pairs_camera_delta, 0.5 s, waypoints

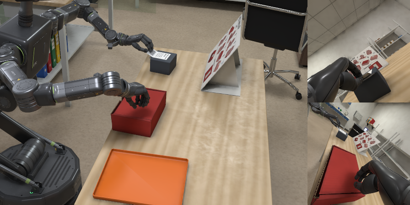R -70 6 1660, 13 72 68, 64 -59 50, 4, tips 15 37 125, 21 56 125, 4 56 125, -13 57 122, -27 59 109. L -23 -272 2186, 75 66 8, -57 57 59, 0, tips 15 -43 123, 20 -53 124, 6 -53 125, -12 -52 122, -27 -50 110. Base. Camera 1017, 4 -85 -53

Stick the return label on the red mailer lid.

R: position x=+0 y=-1 z=+0 grip=-1 thumb thumb_x=+0 thumb_y=+0 thumb_z=+0 index index_x=+0 index_y=+0 index_z=+0 middle middle_x=+0 middle_y=+0 middle_z=+0 ring ring_x=+0 ring_y=-1 ring_z=+0 little little_x=+0 little_y=+0 little_z=+0 | L: position x=+19 y=-35 z=-56 rotation rx=-0.2 ry=-0.2 rz=+0.2 thumb thumb_x=+4 thumb_y=-32 thumb_z=-18 index index_x=+0 index_y=+19 index_z=-10 middle middle_x=-1 middle_y=+12 middle_z=-6 ring ring_x=+1 ring_y=+6 ring_z=-3 little little_x=+0 little_y=+0 little_z=+0 | base forward=+0 left=+0 turn_left=+0.0
